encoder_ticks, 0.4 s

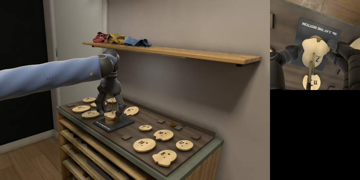R joints 31 4 24 71 -42 -103 -71, 876 -436 72, 2 0 -100, 2 100 0, 58, tips 0 -41 176, 15 39 178, -15 40 178. Torso joints 946. Base. Camera 193 -953 441, 83 47 -28, 50 -86 4
2406,2094,2325,2854,1575,875,1238,58,0,-41,176,15,39,178,-15,40,178,946,0,0,2048

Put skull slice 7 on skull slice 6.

2406,2094,2325,2854,1575,877,1238,66,0,-46,177,15,44,178,-15,45,178,946,0,0,2048
